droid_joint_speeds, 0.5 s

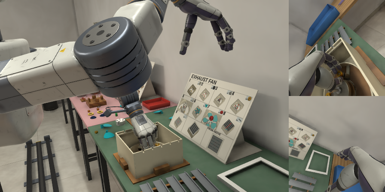R joints 100 29 -66 86 -114 99 -129, 623 -123 1260, 0 0 -100, 100 0 0, 96, tips 15 -12 123, 21 106 124, 4 106 125, -13 107 122, -28 104 102. L joints 87 44 -119 112 65 -23 2, 472 82 866, 15 0 -99, -25 97 -4, 15, tips 14 -31 124, 24 -64 126, 6 -58 123, -10 -43 56, -22 -42 51. Torso joints 731. Base. Camera 353 -762 1346, 14 95 -29, 98 -17 -8

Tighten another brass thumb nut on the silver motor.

[0.00, 0.00, 0.00, 0.00, 0.00, 0.00, 0.00, 0.00, 0.000, 0.000, 0.000, 0.000, 0.000, 0.000, 0.000, 0.000, 0.000, 0.000, 0.000, 0.000, 0.000, 0.000, 0.000, -0.66, -0.07, 0.68, 0.28, -1.20, -1.29, 1.97, 0.76, 0.002, -0.001, 0.000, 0.000, 0.004, 0.000, 0.000, -0.006, 0.001, 0.000, 0.001, 0.015, 0.002, 0.004, 0.010, 0.001, 0.000, 0.000, 0.000]
